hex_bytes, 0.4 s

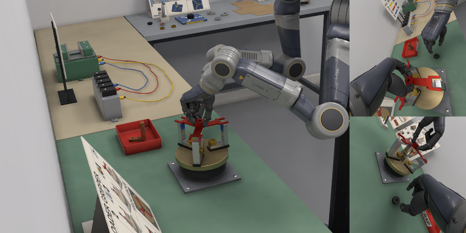R 36 737 1453, -16 98 -11, -44 -18 -88, 27, tips 15 18 124, 15 76 125, 6 44 74, -10 41 66, -21 39 60. L 23 641 1270, -1 100 -1, 75 0 -66, 21, tips 15 -27 124, 24 -62 125, 6 -64 125, -10 -43 56, -22 -42 51. Base. Camera 1673, -3 44 90, 100 8 0

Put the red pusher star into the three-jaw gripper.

800800800800800800B7D80080080080080080080080080080080080080080080080C7FF8787FB8047F7F03800800800800800800800800800800800800800800800800800800
